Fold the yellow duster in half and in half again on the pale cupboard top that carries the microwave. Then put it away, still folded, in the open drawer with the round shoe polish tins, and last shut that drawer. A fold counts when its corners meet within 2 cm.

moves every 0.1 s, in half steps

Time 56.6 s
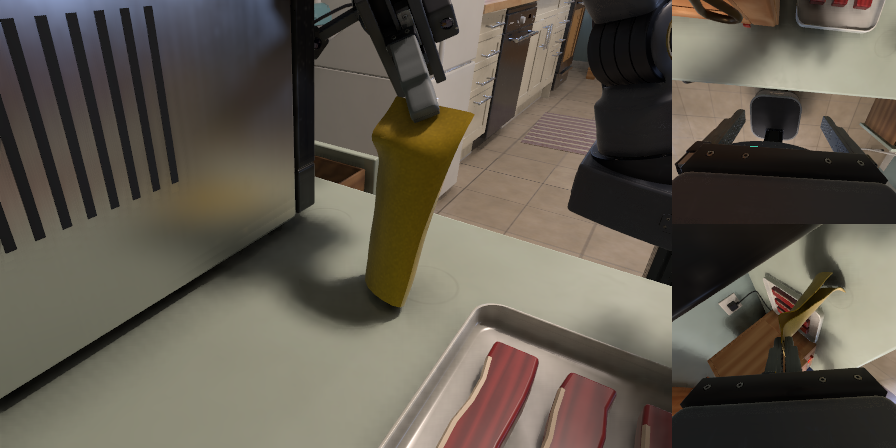C529 R519528338513547413542577548003e561458434 L588522330500600500417500556110e663452347

R538508497
R540510498
R540512500
R537514503
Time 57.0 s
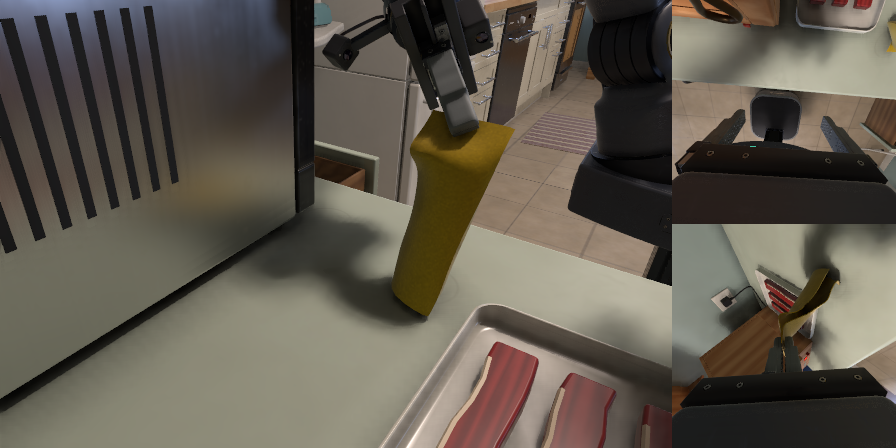C529 R527530338513547413542577548003e563456435 L588522330500600500417500556110e663452347

R524510502
hold
hold
hold
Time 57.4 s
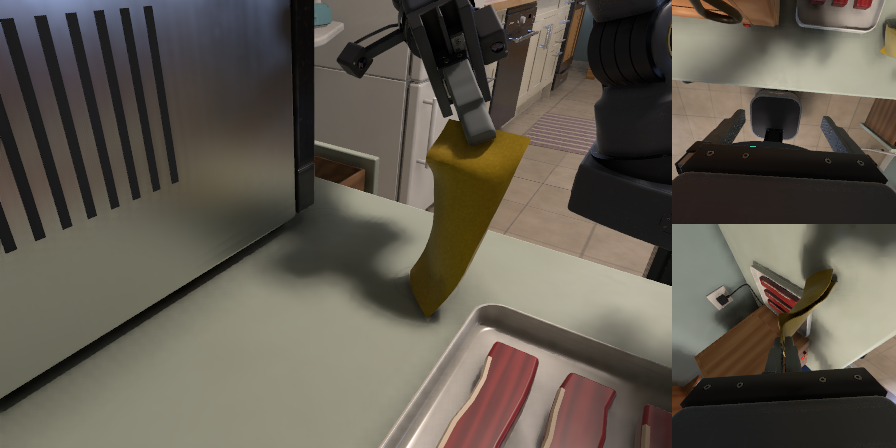C529 R529532338513547413542577548003e564456435 L588522330500600500417500556110e663452347

hold
R506474501508508494500
R507454502517516485500
R508450501521522482500
